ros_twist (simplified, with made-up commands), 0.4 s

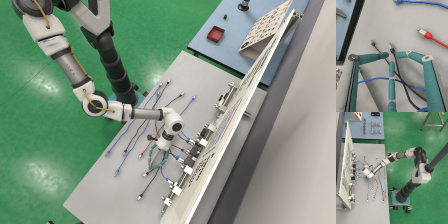R 590 -353 50, 3 -73 -68, -3 68 -73, 19, tips 0 -16 199, 14 9 199, -14 8 200. Base. Camera 709 -396 1038, -22 33 -92, 81 59 2

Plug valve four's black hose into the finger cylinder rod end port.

twist: {linear: {x: 0.013, y: -0.027, z: -0.032}, angular: {x: 0.00, y: 0.00, z: 0.00}}
gripper: {position: 0.019}
thumb: {thumb_x: 0.000, thumb_y: 0.000, thumb_z: 0.000}
index: {index_x: 0.000, index_y: 0.000, index_z: 0.000}
middle: {middle_x: 0.000, middle_y: 0.000, middle_z: 0.000}
cmd_vel: {linear: {x: 0.000, y: 0.000}, angular: {z: 0.000}}
